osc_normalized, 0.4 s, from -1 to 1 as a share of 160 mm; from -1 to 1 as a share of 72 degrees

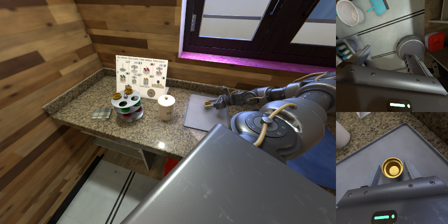R 347 -681 44, 75 14 -64, 18 -98 0, 64. L 338 458 242, 0 0 -100, 0 -100 0, 110. Base. Head -43 47. Camera 109 -55 602, 50 -47 -73, -68 -73 0

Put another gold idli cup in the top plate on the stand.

[0.000, 0.000, 0.000, 0.000, 0.000, 0.000, 0.57, 0.000, 0.000, 0.000, 0.000, 0.000, 0.000, -1.00, 0.000, 0.000, 0.000, 0.000, 0.000]
